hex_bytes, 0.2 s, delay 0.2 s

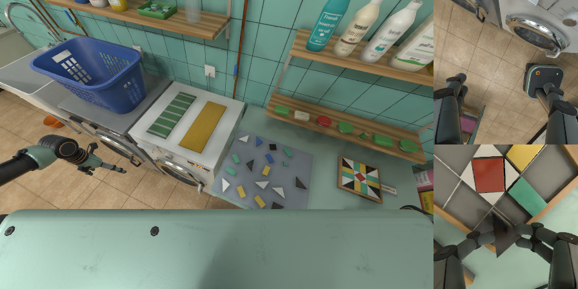R 665 769 22, 0 100 0, -81 0 -58, 28, tips 0 -24 129, 12 21 130, -12 22 130. L -511 643 228, 0 100 0, 100 0 0, 126, tips 0 75 145, 12 -74 147, -12 -74 147. Base. Camera 801, 0 87 50, 100 0 0

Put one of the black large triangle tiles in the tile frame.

7ED7FC83E800800800E44800800800800800800800800800800800800800800800000800800800800800800800800800800800800
